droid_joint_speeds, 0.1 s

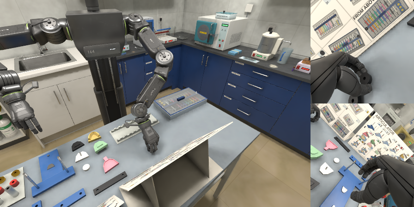R joints 55 88 -74 121 63 -40 26, 444 -339 212, -1 1 -100, 95 30 0, 39, tips 13 14 105, 20 65 106, 5 65 105, -8 34 55, -18 33 50. L joints 64 18 -106 70 29 -58 99, 579 89 15, -1 0 -100, -97 -26 1, 23, tips 13 -22 105, 20 -58 105, 5 -58 105, -8 -34 56, -18 -33 50. Torso joints 890. Base. Camera 1027 -72 647, -74 32 -60, 40 92 0

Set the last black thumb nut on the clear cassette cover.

[-0.01, 0.00, 0.00, -0.01, 0.00, 0.02, -0.01, 0.50, 0.000, 0.000, 0.000, 0.000, 0.000, 0.000, 0.000, 0.000, 0.000, 0.000, 0.000, 0.000, 0.000, 0.000, 0.000, 0.24, 0.28, 0.08, 0.62, 0.10, -0.30, -0.10, 0.92, 0.000, 0.014, -0.004, 0.000, 0.016, 0.000, 0.000, 0.000, 0.000, 0.000, 0.000, 0.000, 0.000, 0.000, 0.000, 0.000, 0.000, 0.000, 0.00]
